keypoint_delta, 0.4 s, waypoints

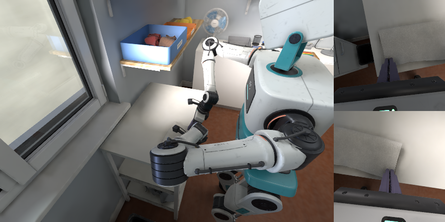R 122 742 680, -32 94 10, 31 1 95, 3. L 34 743 469, -31 94 13, 39 0 92, 4. Base. Camera 1545, -2 66 75, 100 2 0

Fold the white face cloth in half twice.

R494501509500500496502500505 L491501491501500503497500495 B500500500
